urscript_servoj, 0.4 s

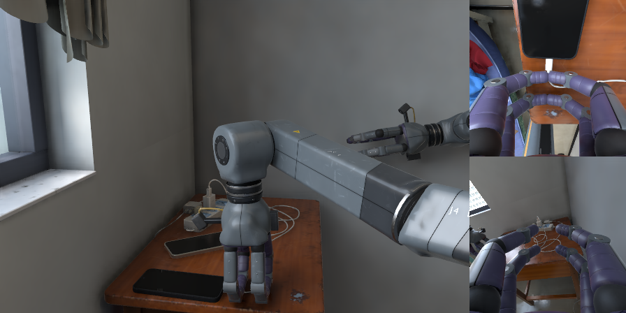R joints -10 54 -31 129 57 -7 85, 564 -48 926, 62 76 -18, 72 -65 -27, 29, tips 22 -25 176, 22 24 176, -22 24 176, -22 -24 176. L joints -25 26 12 122 32 -102 139, 381 432 745, -5 -5 -100, 70 -72 0, 0, tips 22 8 157, 22 -7 157, -22 -7 157, -22 6 156. Torso joints 663. Camera -128 812 1132, 81 -55 -21, -56 -83 0
servoj([-0.1735, 0.9402, -0.5396, 2.2558, 0.9932, -0.1243, 1.4861]) # right
rq_move(205) # right
set_thumb([0.022, -0.025, 0.176]) # right
set_index([0.022, 0.024, 0.176]) # right
set_middle([-0.022, 0.024, 0.176]) # right
set_ring([-0.022, -0.024, 0.176]) # right
servoj([-0.4342, 0.4513, 0.2116, 2.1315, 0.5599, -1.7754, 2.4255]) # left
rq_move(255) # left
set_thumb([0.022, 0.008, 0.157]) # left
set_index([0.022, -0.007, 0.157]) # left
set_middle([-0.022, -0.007, 0.157]) # left
set_ring([-0.022, 0.006, 0.156]) # left
set_torso([0.663])

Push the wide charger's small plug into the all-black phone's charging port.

servoj([-0.5284, 0.4093, 0.2039, 2.2213, 0.5187, -1.7706, 2.4353]) # left
set_thumb([0.022, -0.004, 0.148]) # left
set_index([0.022, 0.011, 0.145]) # left
set_middle([-0.022, 0.011, 0.145]) # left
set_ring([-0.022, -0.011, 0.146]) # left
